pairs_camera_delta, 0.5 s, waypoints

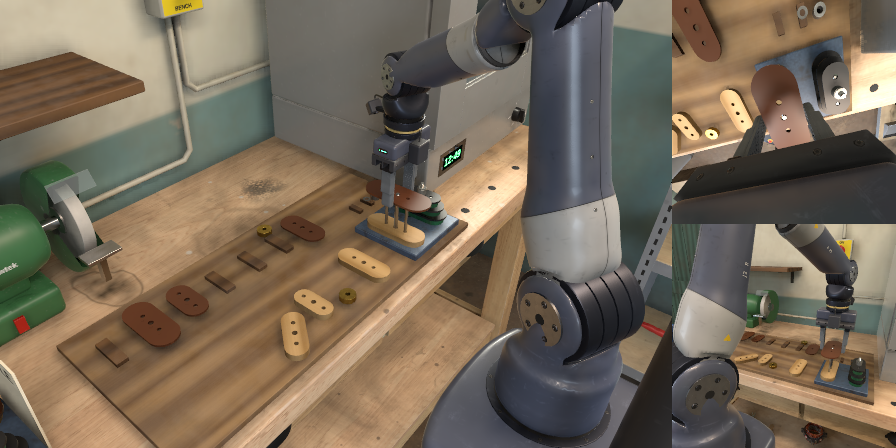R 114 -58 1012, 0 82 58, 64 -44 62, 55. Base. Camera 1536, 0 -82 -58

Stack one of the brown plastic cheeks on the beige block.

position x=+0 y=+14 z=+11 rotation rx=+0.0 ry=+0.0 rz=+0.0 grip=-9 | base forward=+0 left=+0 turn_left=+0.0
